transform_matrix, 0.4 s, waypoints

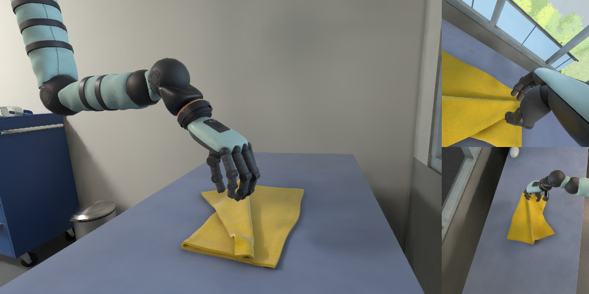R 493 -33 829, 1 0 -100, 98 -20 1, 36, tips 15 22 124, 23 72 126, 5 72 125, -13 73 122, -34 73 110. Base. Camera 642 -439 993, -37 91 -19, 93 37 -7
matrix: 0.202 0.979 0.011 0.493 0.979 -0.202 -0.002 -0.033 0.000 0.011 -1.000 0.829; gripper: 0.036; thumb: 0.015 0.022 0.124; index: 0.023 0.072 0.126; middle: 0.005 0.072 0.125; ring: -0.013 0.073 0.122; little: -0.034 0.073 0.110
base: 0.000 0.000 0.000

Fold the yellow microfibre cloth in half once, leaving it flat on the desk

matrix: 0.044 0.999 0.001 0.396 0.999 -0.044 -0.001 0.089 -0.001 0.001 -1.000 0.820; thumb: 0.015 0.021 0.124; ring: -0.013 0.072 0.122; little: -0.034 0.072 0.110
